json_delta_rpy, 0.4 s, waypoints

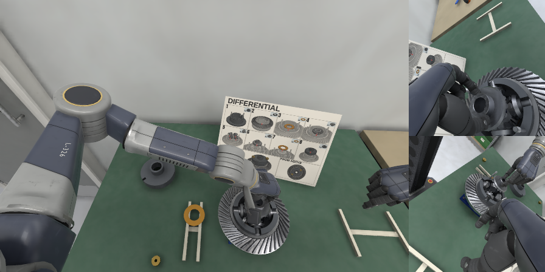R 338 -453 216, 0 0 -100, -17 98 1, 35, tips 15 12 124, 15 81 126, 7 44 74, -10 40 66, -21 40 59. L 348 -146 170, 0 1 -100, -26 97 1, 21, tips 15 -22 124, 17 -70 126, 7 -45 63, -10 -43 56, -22 -42 51. Base. Camera 112 1 710, 67 4 -74, 5 -100 0

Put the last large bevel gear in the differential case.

{"right": {"position": {"x": 0.5, "y": 0.9, "z": 0.8}, "rotation": {"roll": 0.0, "pitch": 0.0, "yaw": 0.1}, "thumb": {"thumb_x": 0.1, "thumb_y": -0.6, "thumb_z": -0.1}, "index": {"index_x": 0.0, "index_y": -0.2, "index_z": 0.0}, "middle": {"middle_x": 0.0, "middle_y": 0.1, "middle_z": -0.3}, "ring": {"ring_x": -0.1, "ring_y": -0.1, "ring_z": 0.0}, "little": {"little_x": -0.4, "little_y": 0.0, "little_z": -0.6}}, "left": {"position": {"x": -0.6, "y": 0.0, "z": -15.2}, "rotation": {"roll": -0.3, "pitch": 0.1, "yaw": 0.1}, "grip": 0.06, "thumb": {"thumb_x": 2.9, "thumb_y": -31.0, "thumb_z": -10.0}, "index": {"index_x": 2.9, "index_y": 31.0, "index_z": -12.0}, "middle": {"middle_x": 0.0, "middle_y": 0.0, "middle_z": -0.1}, "ring": {"ring_x": -0.1, "ring_y": -0.2, "ring_z": -0.2}, "little": {"little_x": 0.4, "little_y": 0.3, "little_z": -0.1}}, "base": {"forward": -0.1, "left": -0.2, "turn_left": 0.0}}
